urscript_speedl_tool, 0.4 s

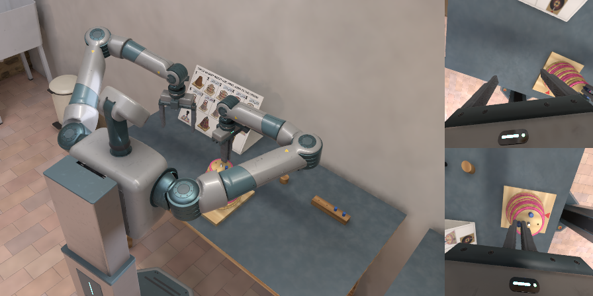R 61 1201 1279, 0 100 0, -67 0 -75, 11. L -143 1162 1424, 0 100 0, 98 0 -21, 120. Base. Camera 1410, 3 67 74, 100 -4 0

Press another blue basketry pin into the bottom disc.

speedl(in_tool([0.001, -0.002, 0.015, 0.00, 0.00, 0.00]), a=5) # right
rq_move(254) # right
speedl(in_tool([0.000, 0.000, 0.000, 0.00, 0.00, 0.00]), a=5) # left
rq_move(17) # left
set_base([0.000, 0.000, 0.000])
